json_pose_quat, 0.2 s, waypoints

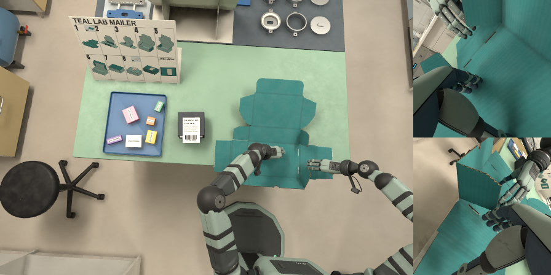R 485 -184 900, 0 0 -100, 17 99 0, 81, tips 12 -11 103, 18 89 104, 3 90 105, -11 90 102. L 533 29 873, 2 -3 -100, -15 99 -3, 81, tips 13 9 102, 18 -89 104, 3 -90 106, -10 -90 102. Base. Camera 404 333 1964, 18 0 -98, 6 -100 1
{"right": {"position": [0.485, -0.184, 0.900], "rotation": [0.001, -0.084, -0.996, 0.001], "gripper": 0.081, "thumb": [0.012, -0.011, 0.103], "index": [0.018, 0.089, 0.104], "middle": [0.003, 0.090, 0.105], "ring": [-0.011, 0.090, 0.102]}, "left": {"position": [0.533, 0.029, 0.873], "rotation": [0.009, -0.077, 0.997, -0.016], "gripper": 0.081, "thumb": [0.013, 0.009, 0.102], "index": [0.018, -0.089, 0.104], "middle": [0.003, -0.090, 0.106], "ring": [-0.010, -0.090, 0.102]}, "base": [0.000, 0.000, 0.000]}

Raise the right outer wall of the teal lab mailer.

{"right": {"position": [0.431, -0.228, 0.892], "rotation": [-0.015, -0.139, -0.985, -0.104], "thumb": [0.013, -0.010, 0.103], "index": [0.018, 0.090, 0.104], "middle": [0.003, 0.090, 0.106], "ring": [-0.011, 0.091, 0.102]}, "left": {"position": [0.531, 0.031, 0.863], "rotation": [0.004, -0.080, 0.997, -0.014], "gripper": 0.071, "thumb": [0.016, 0.006, 0.103], "middle": [0.003, -0.087, 0.107], "ring": [-0.011, -0.090, 0.102]}, "base": [0.000, -0.001, 0.000]}
